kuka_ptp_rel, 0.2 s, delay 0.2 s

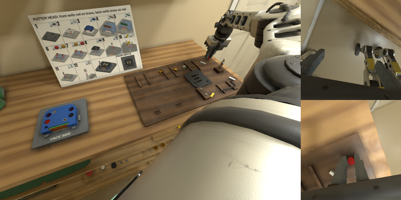R joints 85 81 -109 37 -68 63 -16, 331 -752 36, 18 -11 -98, -52 -85 0, 16. L joints 104 83 -80 124 -74 109 -140, 310 342 224, 0 0 -100, -7 -100 0, 110. Torso joints 415. Base. Head -44 51. Camera 95 -52 432, 46 -43 -78, -69 -72 0

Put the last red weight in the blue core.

R: PTP_REL {A1 3.25, A2 1.50, A3 0.83, A4 2.57, A5 -4.04, A6 1.98, A7 1.99}
R: GRIP(0.4)
